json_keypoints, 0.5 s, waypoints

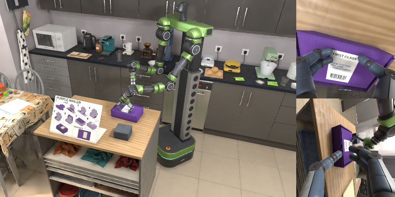R 505 -43 172, 37 82 -43, 36 30 88, 16, tips 0 -17 145, 12 16 147, -12 15 147. L 697 151 82, 0 -1 -100, 74 -67 1, 57, tips 0 37 135, 12 -37 136, -12 -37 137. Base. Camera 1416 1689 1249, -45 -73 -52, -86 51 4
{"right": {"points": [460.5, -141.6, 224.0, 499.0, -48.3, 156.5, 511.9, -37.7, 188.1], "thumb": [0.0, -17.2, 145.5], "index": [11.5, 15.9, 146.6], "middle": [-11.5, 15.5, 146.6]}, "left": {"points": [696.6, 152.0, 201.7, 725.6, 125.2, 82.1, 668.4, 176.6, 81.4], "thumb": [0.0, 37.1, 135.4], "index": [11.5, -37.0, 136.1], "middle": [-11.5, -36.8, 136.7]}, "base": [0.0, 0.0, 0.000]}

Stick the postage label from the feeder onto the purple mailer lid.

{"right": {"points": [460.7, -141.8, 223.6, 499.1, -48.6, 156.0, 512.2, -37.8, 188.0], "thumb": [0.0, -17.1, 145.5], "index": [11.5, 15.7, 146.9], "middle": [-11.5, 15.0, 146.5]}, "left": {"points": [696.2, 152.3, 191.8, 725.1, 126.8, 71.7, 667.3, 178.1, 71.8], "thumb": [0.0, 37.4, 135.8], "index": [11.5, -35.9, 136.9], "middle": [-11.5, -36.6, 136.5]}, "base": [-0.1, -0.1, 0.000]}
